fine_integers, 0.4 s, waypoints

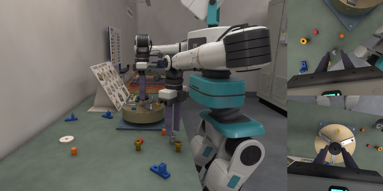R 387 -46 956, 0 0 -100, 22 98 0, 57. L 305 202 877, -1 0 -100, -74 -67 0, 46. Base. Camera 509 881 1192, -13 -96 -24, -99 14 -1
38672,-4630,95566,3450,31181,5,5720,30515,20209,87655,28718,-12717,-97,4551,0,0,0

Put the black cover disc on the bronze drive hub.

38647,-4651,95291,3475,31188,1,4756,30520,20216,87679,28718,-12716,-85,4551,3,4,5
